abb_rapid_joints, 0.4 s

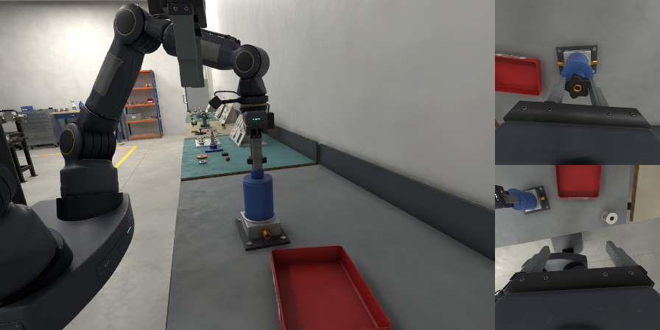R joints -8 10 17 80 -21 99 23, 404 -189 1221, 0 0 -100, 0 -100 0, 110. L joints -32 41 -10 77 -13 71 27, 513 38 1034, 0 0 -100, 3 100 0, 44. Torso joints 530. Base. Camera 435 -580 1205, 9 96 -28, 99 -11 -6
T_ROB_R: MoveAbsJ [-7.5,9.9,17.2,79.7,-21.3,99.0,22.9], vmax, fine, tool0;
T_ROB_R: g_MoveTo 110.0;
T_ROB_L: MoveAbsJ [-31.5,41.4,-10.1,76.7,-12.5,70.8,26.5], vmax, fine, tool0;
T_ROB_L: g_MoveTo 43.9;
Set_torso [530.3];
Set_base [0.0,0.0,0.0];

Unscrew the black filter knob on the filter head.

T_ROB_R: MoveAbsJ [-7.5,9.8,17.2,79.7,-21.3,99.0,22.9], vmax, fine, tool0;
T_ROB_L: MoveAbsJ [-38.2,42.7,-21.2,76.3,-4.9,70.5,70.4], vmax, fine, tool0;
T_ROB_L: g_MoveTo 34.1;
Set_base [0.2,0.1,0.0];
